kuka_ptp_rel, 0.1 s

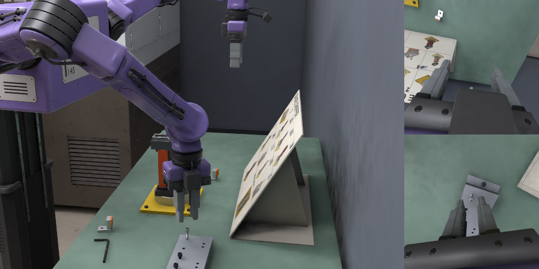R joints 111 35 39 103 85 58 -86, 474 -198 80, -1 0 -100, 80 60 0, 22. L joints 144 66 44 108 76 108 7, 461 337 331, 0 -1 -100, -12 99 0, 72. Torso joints 822. Base. Camera 788 -1147 593, -27 91 -31, 96 28 0

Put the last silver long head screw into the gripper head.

R: PTP_REL {A1 -0.75, A2 -0.22, A3 -0.01, A4 -0.49, A5 -0.24, A6 -0.49, A7 0.25}
R: GRIP(22.9)
